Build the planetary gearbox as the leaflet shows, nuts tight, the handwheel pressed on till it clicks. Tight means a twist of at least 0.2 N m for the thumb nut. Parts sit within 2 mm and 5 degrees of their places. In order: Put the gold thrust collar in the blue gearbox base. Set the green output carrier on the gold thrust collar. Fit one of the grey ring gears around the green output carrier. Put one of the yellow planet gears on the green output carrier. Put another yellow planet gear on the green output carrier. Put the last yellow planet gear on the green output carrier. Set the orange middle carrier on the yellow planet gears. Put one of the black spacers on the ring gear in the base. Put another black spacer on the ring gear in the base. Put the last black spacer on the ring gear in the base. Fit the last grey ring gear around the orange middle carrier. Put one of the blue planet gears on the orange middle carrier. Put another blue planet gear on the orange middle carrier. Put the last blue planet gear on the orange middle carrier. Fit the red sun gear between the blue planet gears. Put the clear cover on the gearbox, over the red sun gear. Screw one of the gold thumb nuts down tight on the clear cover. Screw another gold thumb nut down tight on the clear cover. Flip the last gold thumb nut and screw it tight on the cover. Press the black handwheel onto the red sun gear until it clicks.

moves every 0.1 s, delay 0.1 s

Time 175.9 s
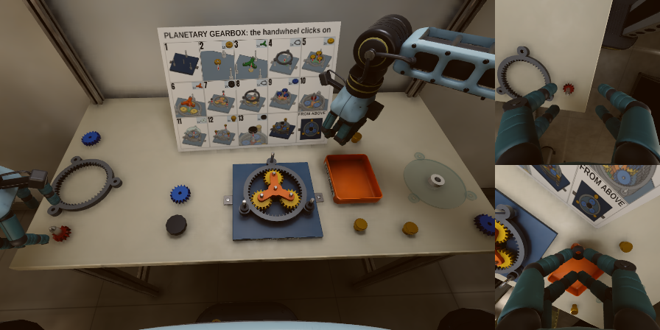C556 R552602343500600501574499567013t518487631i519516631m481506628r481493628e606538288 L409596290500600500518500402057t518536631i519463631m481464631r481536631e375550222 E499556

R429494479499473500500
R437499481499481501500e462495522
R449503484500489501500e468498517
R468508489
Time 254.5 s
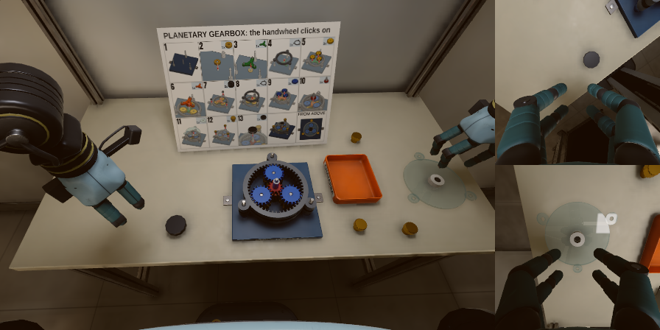C556 R621608332499600500400499495045t518469631i519531631m481531631r481469631e626547255 L443592296502600500577499436028t519522631i519477631m481478631r481521631e376537255 E499556

L420501476
L433505481
L447508489e507522460
L465512496
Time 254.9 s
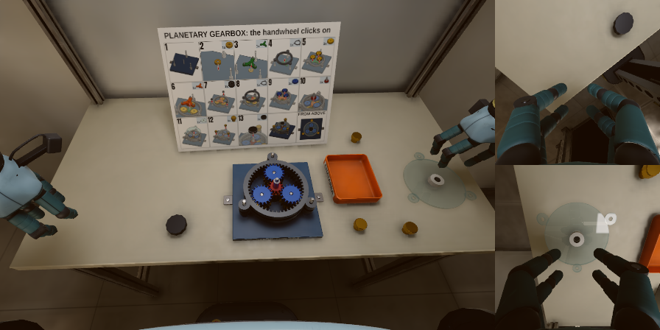C556 R621608332499600500400499495045t518469631i519531631m481531631r481469631e626547256 L416592290502600501577499436028t519522631i519477631m481478631r481521631e374551227 E499556

L482514498
L493511499
hold
hold
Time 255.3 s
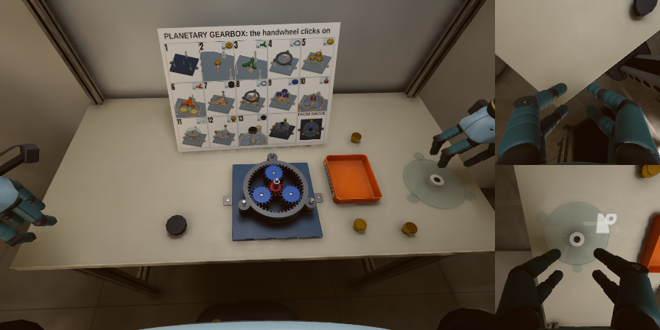C556 R621608332500600500400500495045t518469631i519531631m481531631r481469631e626547256 L408596290501600500577499436028t519522631i519477631m481478631r481521631e375555221 E499556

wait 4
R499499499 L500500499
hold
hold
R500504499
R500511498
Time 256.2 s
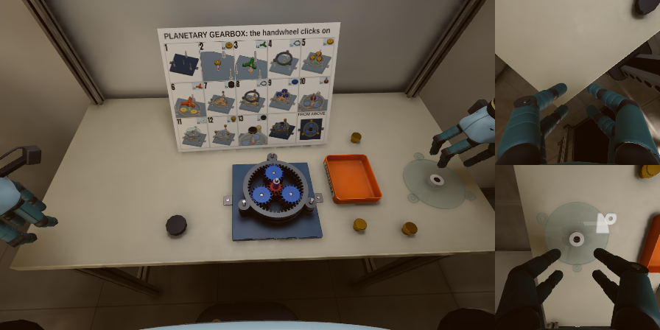C556 R621608332500600500400500495045t518469631i519531631m481531631r481469631e626547256 L408596290500600500577500436028t519522631i519477631m481478631r481521631e375555221 E499556

R500523498
R500533497500501499500
R500537498
R500534498
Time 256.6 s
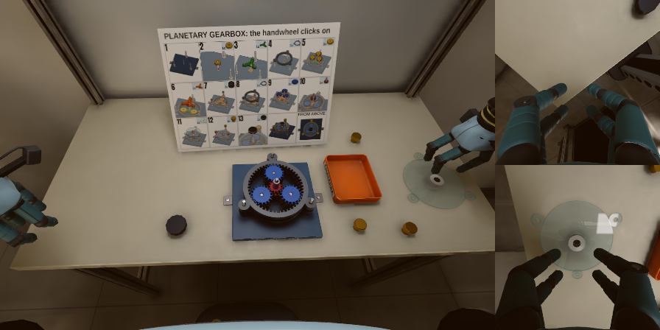C556 R621617332500600499400500496045t518469631i519531631m481531631r481469631e626548257 L408596290500600500577500436028t519522631i519477631m481478631r481521631e375555221 E499556

R500526499
R500518499 L500500499
R500510499
hold
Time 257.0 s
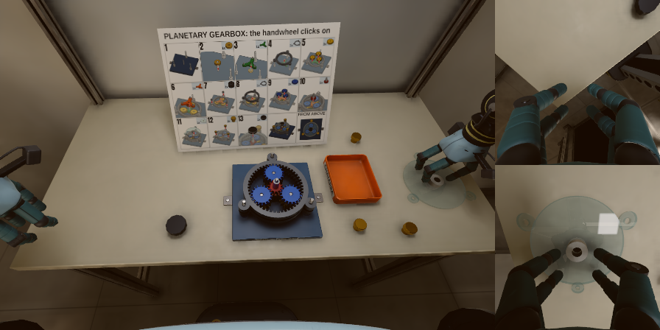C556 R621624332500600500400500496045t518469631i519531631m481531631r481469631e625549258 L408596290500600500577500436028t519522631i519477631m481478631r481521631e375555221 E499556

hold
R500500499
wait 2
Rt500512500i500488500m500488500r500512500
hold
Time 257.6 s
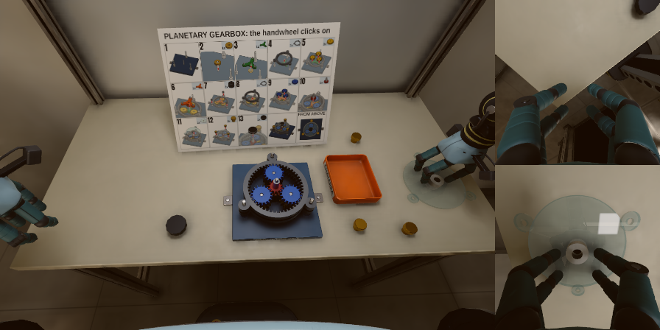C556 R621625332500600500400500496045t518469631i519531631m481531631r481470631e625550258 L408596290500600500577500436028t519522631i519477631m481478631r481521631e375555221 E499556

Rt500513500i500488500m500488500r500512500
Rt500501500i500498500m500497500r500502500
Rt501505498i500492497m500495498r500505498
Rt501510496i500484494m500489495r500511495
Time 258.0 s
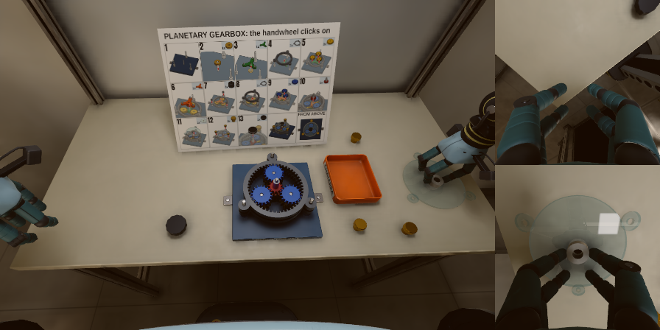C556 R621625332500600500400500496029t518478632i519523632m481520631r481480631e625550258 L408596290500600500577500436028t519522631i519477631m481478631r481521631e375555222 E499556

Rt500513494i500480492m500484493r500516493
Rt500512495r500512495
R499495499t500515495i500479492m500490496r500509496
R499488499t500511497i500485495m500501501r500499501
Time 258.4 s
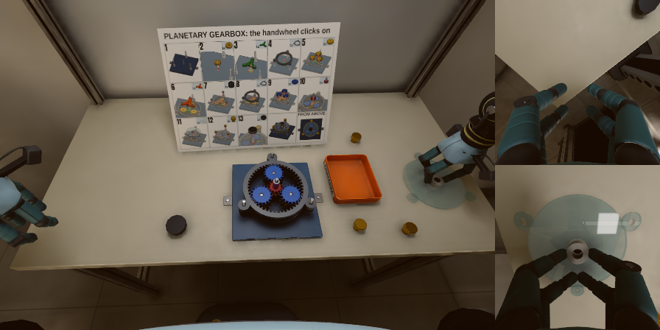C556 R621625332500600500400500496026t519479630i519522631m481507626r481493626e625550258 L408596290500600500577500436028t519522631i519477631m481478631r481521631e375555221 E499556

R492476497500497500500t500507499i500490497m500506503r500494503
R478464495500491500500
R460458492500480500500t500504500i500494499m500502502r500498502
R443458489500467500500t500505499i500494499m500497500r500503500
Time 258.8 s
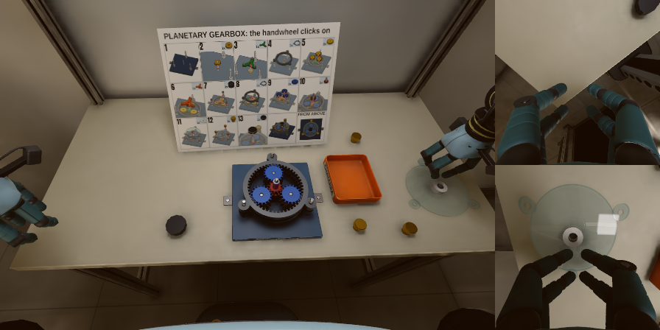C556 R617618331500600500400500491010t519486629i519512628m481511628r481489628e626549256 L408596290500600500577500436028t519522631i519477631m481478631r481521631e375555221 E499556

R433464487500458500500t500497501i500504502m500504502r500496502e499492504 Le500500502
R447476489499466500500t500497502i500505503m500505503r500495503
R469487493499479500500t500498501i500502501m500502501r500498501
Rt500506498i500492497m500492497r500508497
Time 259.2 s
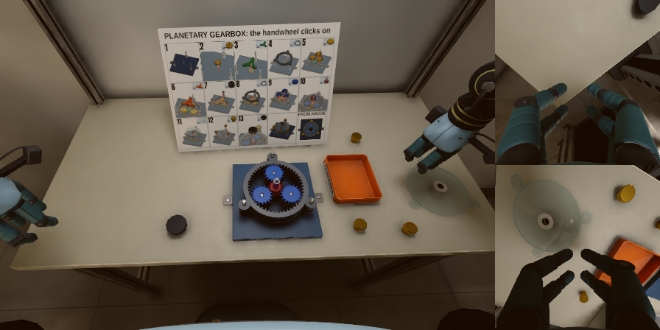C556 R599607328501600501411501454012t519485630i519513630m481513630r481486630e626546256 L408596290500600500577500436028t519522631i519477631m481478631r481521631e375555222 E499556

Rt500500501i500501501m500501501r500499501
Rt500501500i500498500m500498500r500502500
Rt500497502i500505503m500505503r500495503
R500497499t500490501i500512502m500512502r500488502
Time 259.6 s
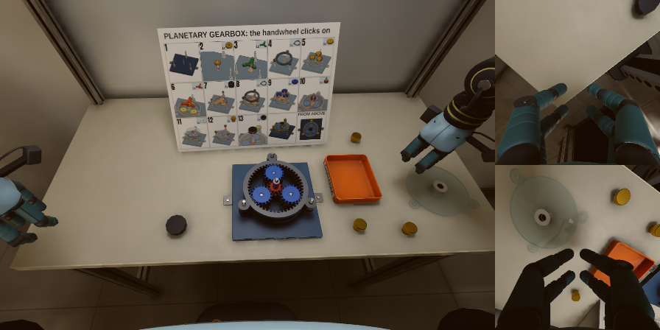C556 R597606327501600500413500450007t519488630i519511630m481511630r481489630e626546257 L408596290500600500577500436028t519522631i519477631m481478631r481521631e375555222 E499556

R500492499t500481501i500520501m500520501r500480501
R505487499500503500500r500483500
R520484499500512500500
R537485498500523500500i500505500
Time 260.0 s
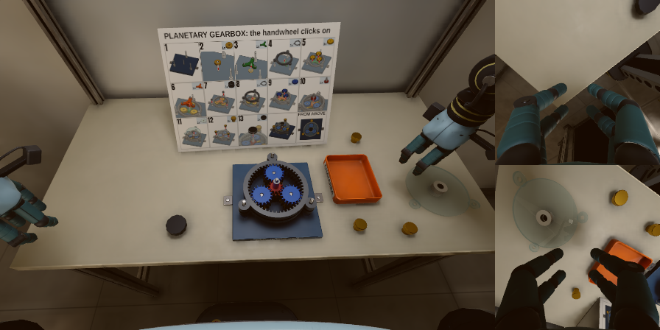C556 R598604327501600500413500452041t519471632i519528631m481528631r481472631e626546257 L408596290500600500577500436028t519522631i519477631m481478631r481521631e375555221 E499556

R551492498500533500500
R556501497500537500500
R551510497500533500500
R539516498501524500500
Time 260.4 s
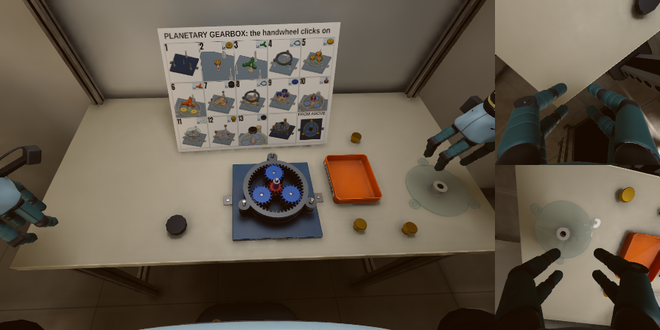C556 R613602327500600499401500484046t519469631i519531631m481531631r481469631e627545253 L408596290500600500577500436028t519522631i519477631m481478631r481521631e375555222 E499556

R523517498501514500500
R511514499
R503509499
hold
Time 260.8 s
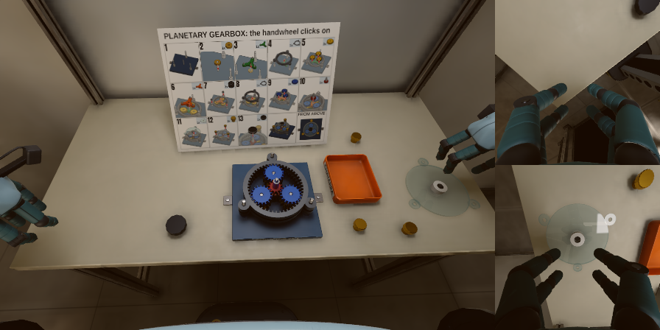C556 R621607327499600500400499501046t519469631i519531631m481531631r481469631e627546251 L408596290500600500577500436028t519522631i519477631m481478631r481521631e375555222 E499556

hold
hold
R500505499
R500511499
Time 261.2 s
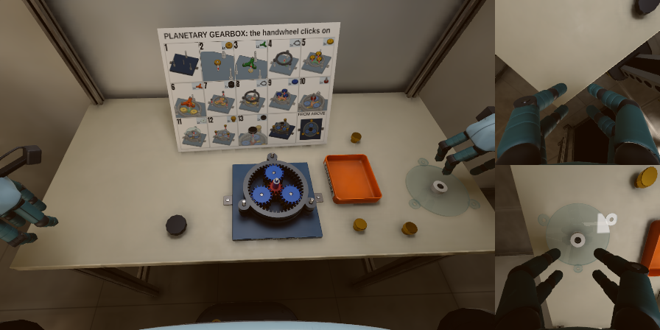C556 R621608327500600500400500501046t519469631i519531631m481531631r481469631e627546251 L408596290500600500577500436028t519522631i519477631m481478631r481521631e375555222 E499556

R499523499
R499533499500500499500
R499537499
R500535499
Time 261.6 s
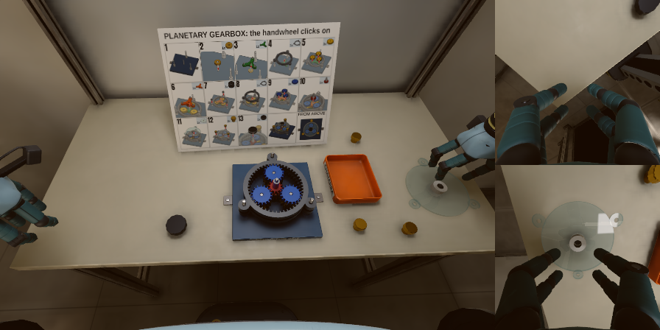C556 R621616327500600500400500501046t519469631i519531631m481531631r481469631e627547252 L408596290500600500577500436028t519522631i519477631m481478631r481521631e375555222 E499556

R499526499
R500518499
R500510499
R500505499
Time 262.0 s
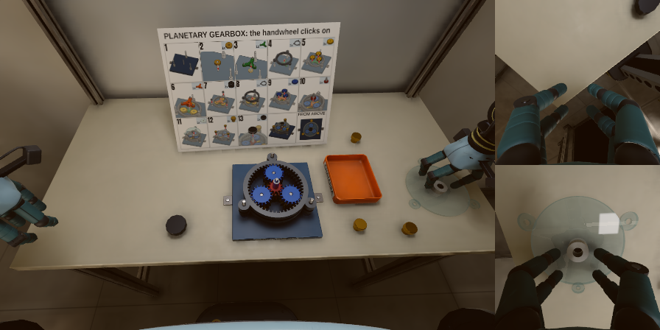C556 R621624327501600500400501501046t519469631i519531631m481531631r481469631e627549253 L408596290500600500577500436028t519522631i519477631m481478631r481521631e375555222 E499556

hold
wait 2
R499500499
R499500499500500501500
hold
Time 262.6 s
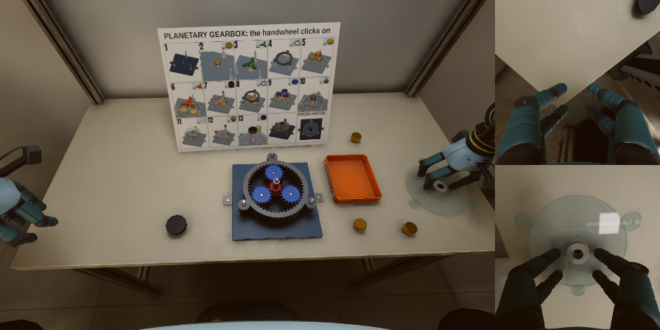C556 R621625327501600500400501501046t519469631i519531631m481531631r481469631e627549253 L408596290500600500577500436028t519522631i519477631m481478631r481521631e375555222 E499556

hold
hold
Rt500507500i500494500m500494500r500506500
Rt500512500i500488500m500488500r500512500
Rt500513500i500488500m500488500r500512500
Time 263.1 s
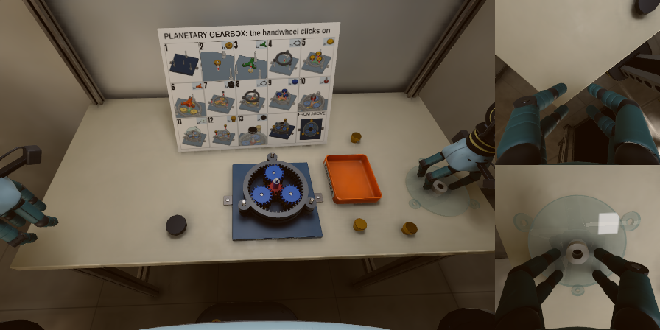C556 R621625327500600500400500501045t519469631i519530631m481531631r481470631e627549254 L408596290500600500577500436028t519522631i519477631m481478631r481521631e375555222 E499556

R499500500t500513500i500488500m500488500r500512500
Rt500503499i500496499m500497499r500503499
Rt500507497i500488496m500492497r500508497
Rt500511495i500480492m500487494r500513494
